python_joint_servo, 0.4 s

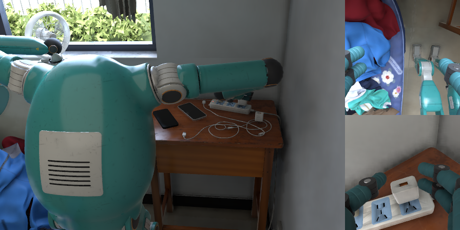R joints 49 92 -61 116 -3 -59 -147, 551 -494 842, 82 -39 -42, -48 -87 -14, 40, tips 0 -30 145, 12 28 147, -12 28 146. L joints 96 93 -76 134 -85 78 -26, 369 276 892, 0 0 -100, 1 -100 0, 95, tips 0 57 146, 12 -56 146, -12 -56 146. Torso joints 421. Base. Camera -945 -409 1585, 86 14 -50, 13 -99 -5
right.servo_j([0.859, 1.610, -1.069, 2.028, -0.058, -1.036, -2.558])
right.gripper.move(0.040)
right.move_thumb(0.000, -0.030, 0.145)
right.move_index(0.012, 0.028, 0.147)
right.move_middle(-0.012, 0.028, 0.146)
left.servo_j([1.681, 1.623, -1.329, 2.336, -1.491, 1.360, -0.460])
left.gripper.move(0.095)
left.move_thumb(0.000, 0.057, 0.146)
left.move_index(0.012, -0.056, 0.146)
left.move_middle(-0.012, -0.056, 0.146)
torso.move(0.421)
base.move(0.000, 0.000, 0.000)

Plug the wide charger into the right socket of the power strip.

right.servo_j([1.091, 1.568, -1.024, 1.920, 0.657, -1.176, -2.642])
right.gripper.move(0.027)
right.move_thumb(0.000, -0.023, 0.145)
right.move_index(0.012, 0.020, 0.147)
right.move_middle(-0.012, 0.020, 0.146)
left.servo_j([1.680, 1.622, -1.329, 2.336, -1.491, 1.360, -0.460])
left.gripper.move(0.096)
left.move_thumb(0.000, 0.056, 0.146)
